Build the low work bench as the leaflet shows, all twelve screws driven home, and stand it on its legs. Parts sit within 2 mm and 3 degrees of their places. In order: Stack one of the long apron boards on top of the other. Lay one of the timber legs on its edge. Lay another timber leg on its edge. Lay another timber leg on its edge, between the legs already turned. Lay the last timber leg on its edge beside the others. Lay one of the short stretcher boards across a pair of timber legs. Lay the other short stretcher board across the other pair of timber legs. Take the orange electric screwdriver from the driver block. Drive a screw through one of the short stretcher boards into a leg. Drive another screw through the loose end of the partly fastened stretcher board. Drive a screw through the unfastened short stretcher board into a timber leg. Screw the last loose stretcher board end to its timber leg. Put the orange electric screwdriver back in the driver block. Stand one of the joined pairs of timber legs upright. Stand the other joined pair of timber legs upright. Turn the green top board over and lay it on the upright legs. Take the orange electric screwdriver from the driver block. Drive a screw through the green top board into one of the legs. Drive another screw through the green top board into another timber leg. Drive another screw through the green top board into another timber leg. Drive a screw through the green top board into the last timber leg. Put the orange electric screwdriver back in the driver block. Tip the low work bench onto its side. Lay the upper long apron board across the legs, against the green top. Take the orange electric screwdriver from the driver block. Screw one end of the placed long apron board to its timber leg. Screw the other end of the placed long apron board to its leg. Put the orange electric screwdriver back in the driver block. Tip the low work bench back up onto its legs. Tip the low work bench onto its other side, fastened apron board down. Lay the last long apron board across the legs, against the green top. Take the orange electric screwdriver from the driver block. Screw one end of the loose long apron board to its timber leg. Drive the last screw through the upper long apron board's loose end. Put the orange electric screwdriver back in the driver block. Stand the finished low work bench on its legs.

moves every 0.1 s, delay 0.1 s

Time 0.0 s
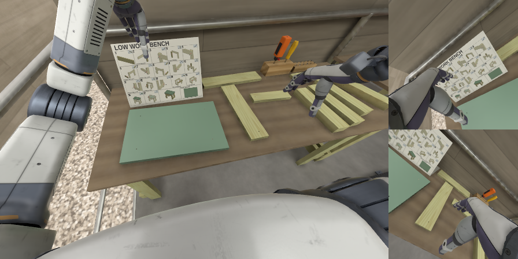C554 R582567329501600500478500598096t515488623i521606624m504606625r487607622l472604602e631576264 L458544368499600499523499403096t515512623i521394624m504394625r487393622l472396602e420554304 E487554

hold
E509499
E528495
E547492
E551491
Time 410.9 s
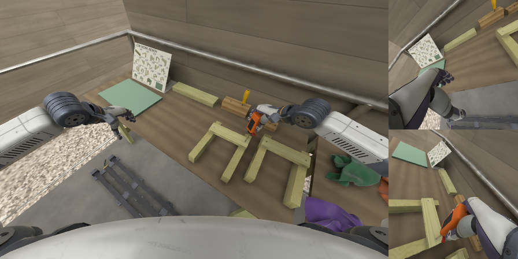C551 R566609346484598509473487595039t508515627i521569629m503568624r490542558l478541553e635572256 L427605335499600500476499403081t515501624i521405625m504405626r488404622l472403606e362567254 E500552

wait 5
R503522501
hold
hold
R503523501
hold
hold
hold
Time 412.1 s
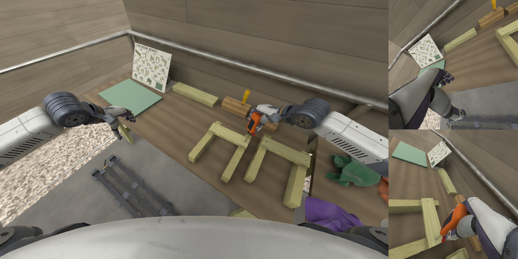C551 R566609346484598510473486595039t508515627i521569629m503568624r490542558l478541553e635572256 L427605335499600500476499403081t515501624i521405625m504405626r488404622l472403606e362567254 E500552

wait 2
R504517501
R504511501
R503505502
R503499501
R502496500
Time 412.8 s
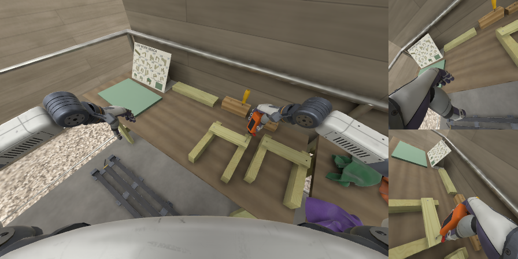C552 R566609345484598508474488596039t509515628i521569629m503568625r490542558l478541553e635571255 L427605335499600499476499403081t515501624i521405625m504405626r488404622l472403606e362567253 E500552

R502493499
R501489499
R500487499
R499486500
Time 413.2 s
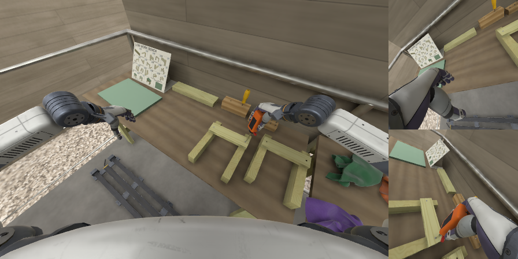C552 R566606345484598508476488596039t510515628i520570629m502568625r490542558l478541553e635571255 L427604335499600499476499403081t515501624i521405625m504405626r488404622l472403606e362567253 E500552

R500487500
R500491500
hold
hold
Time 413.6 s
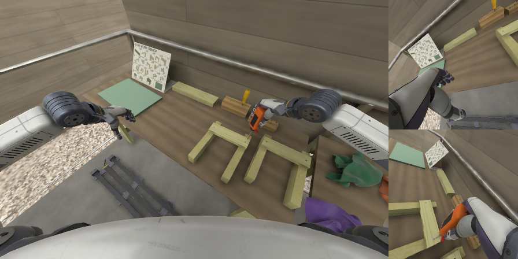C552 R566602345484598508476488596039t510515628i520570629m502568625r490542558l478541553e635570255 L427605335499600499476499403081t515501624i521405625m504405626r488404622l472403606e362567253 E500552

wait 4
R499500500
hold
R500500500
hold
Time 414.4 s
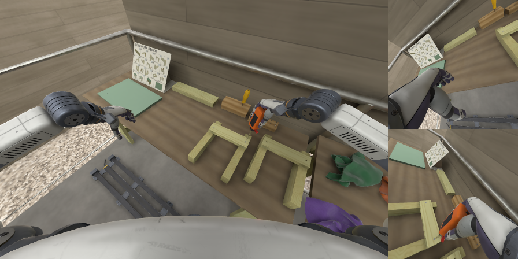C552 R566602345484598508476488596039t510515628i520570629m502568625r490542558l478541553e635570255 L427605335499600499476499403081t515501624i521405625m504405626r488404622l472403606e362567253 E500552

hold
R500493499
R500486499
R500476499
R501467500501501501500
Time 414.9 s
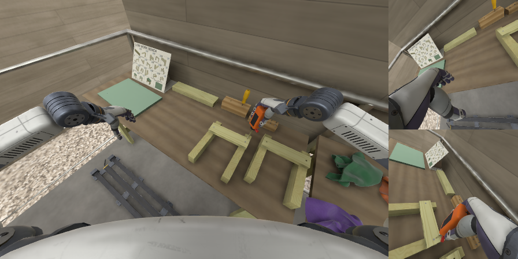C552 R566600345484598508476488596039t510515628i520570629m502568625r490542558l478541553e635569256 L427605335499600499476499403081t515501624i521405625m504405626r488404622l472403606e362567253 E500552

R501458500
R502454499
R501456499
R501461499e498492512
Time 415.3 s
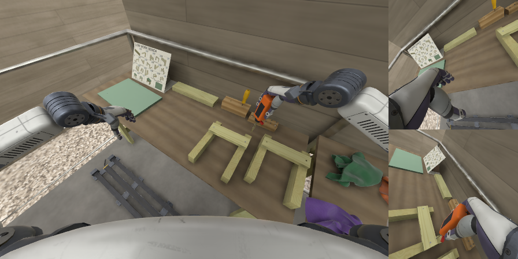C552 R567585345483598509477487596039t510515628i520570629m502568625r490542558l478541553e635566258 L427605335499600499476499403081t515501624i521405625m504405626r488404622l472403606e362567253 E500552

R500472499
R499482500
R499492500
hold
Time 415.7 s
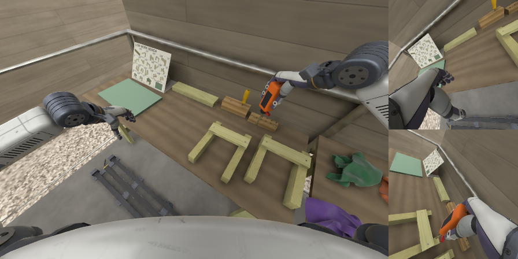C552 R567573344483598509477487596039t510515628i520570629m502568625r490542558l478541553e634564262 L427605335499600499476499403081t515501624i521405625m504405626r488404622l472403606e362567253 E500552

R500499500
hold
hold
B497496495
B490486481
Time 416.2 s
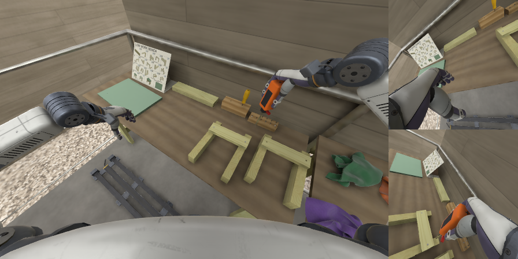C552 R567573344483598509477487596039t510515628i520570629m502568625r490542558l478541553e634564263 L427605335499600499476499403081t515501624i521405625m504405626r488404622l472403606e362567253 E500552

B482474463
B477466452
B478465454
B485473466
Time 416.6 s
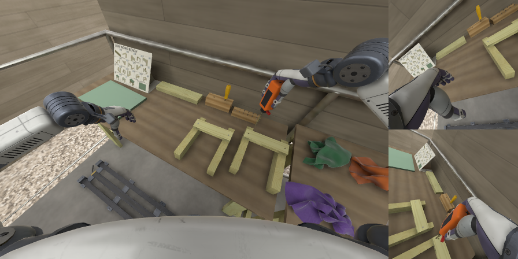C552 R567573344483598509477487597039t510515628i520570629m502568624r490542558l478541553e631564266 L427605335499600499476499403081t515501624i521405625m504405626r488404622l472403606e359567251 E500552

hold
hold
hold
hold
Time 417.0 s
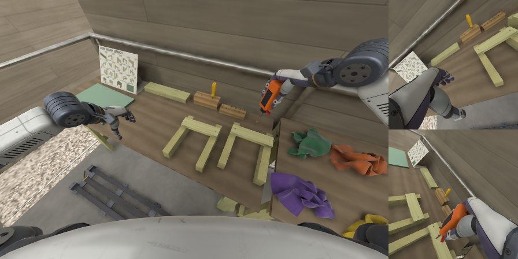C552 R567573344483598509477487596039t510515628i520570629m502568624r490542558l478541553e635564262 L427605335499600499476499403081t515501624i521405625m504405626r488404622l472403606e362567253 E500552

hold
hold
hold
hold
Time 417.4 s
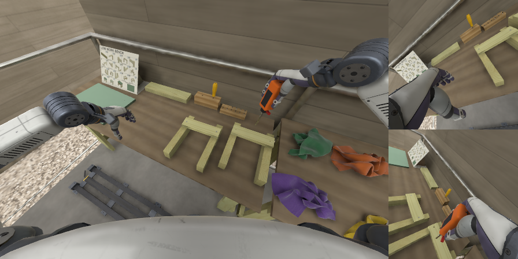C552 R566573345483598509477487596039t510515628i520570629m502568624r490542558l478541553e633564263 L426604335498600499476499403081t515501624i521405625m504405626r488404622l472403606e360567253 E500552

hold
hold
hold
R502502505500501500500
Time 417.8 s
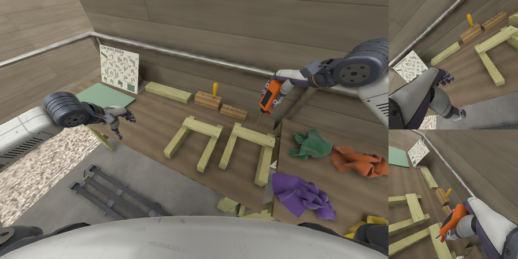C552 R567573344483598509477487596039t510515628i520570629m502568624r490542558l478541553e634564263 L427605335499600499476499403081t515501624i521405625m504405626r488404622l472403606e362567253 E500552

R501505513500503500500
R503510525500506500500
R506514534500507500500
R508519542500509500500
